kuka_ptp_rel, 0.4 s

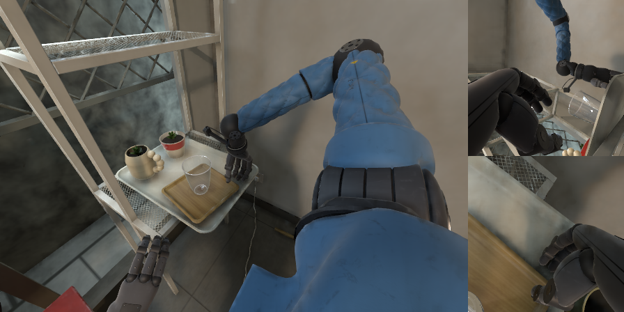R joints -13 109 -1 119 79 -66 132, 426 -472 738, 3 39 -92, -6 -92 -39, 32, tips 17 22 123, 26 71 125, 6 71 125, -15 71 121. L joints 58 18 -99 92 -121 -46 131, 435 -151 760, 58 -81 -11, 33 36 -87, 44, tips 17 -16 123, 26 -77 125, 6 -77 124, -15 -77 121. Torso joints 198. Camera 172 -75 1209, 42 -66 -62, -85 -53 0

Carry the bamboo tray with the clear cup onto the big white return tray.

R: PTP_REL {A1 15.20, A2 1.42, A3 -8.24, A4 1.41, A5 5.53, A6 -4.33, A7 -4.75}
R: GRIP(36.3)
R: SET_thumb({thumb_x -0.2, thumb_y -1.5, thumb_z -0.3})
R: SET_index({index_x 0.3, index_y 2.5, index_z 0.1})
R: SET_middle({middle_x 0.0, middle_y 1.3, middle_z 0.7})
R: SET_ring({ring_x -0.3, ring_y 1.4, ring_z -0.4})
